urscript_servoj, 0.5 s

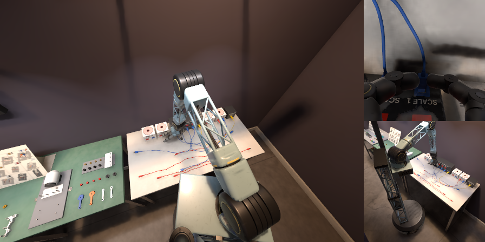R joints -29 67 0 103 -18 -4 -71, 645 329 934, 20 14 -97, -47 88 3, 9, tips 0 -20 157, 30 126 156, 0 13 160, -30 122 159. Torso joints 850. Base. Head 6 53. Camera 13 210 1994, 60 6 -80, 10 -100 0
servoj([-0.4989, 1.1661, 0.0043, 1.7894, -0.3061, -0.0643, -1.2475])
rq_move(239)
set_thumb([0.000, -0.020, 0.157])
set_index([0.030, 0.126, 0.156])
set_middle([0.000, 0.013, 0.160])
set_ring([-0.030, 0.122, 0.159])
set_torso([0.850])
set_base([0.000, 0.000, 0.0000])
set_head([0.0978, 0.9206])

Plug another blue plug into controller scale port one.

servoj([-0.4766, 1.1781, 0.0296, 1.7452, -0.3394, -0.0287, -1.2737])
rq_move(255)
set_thumb([0.000, -0.003, 0.147])
set_middle([0.000, -0.015, 0.140])
set_ring([-0.030, 0.126, 0.155])
set_base([0.000, 0.000, 0.0003])
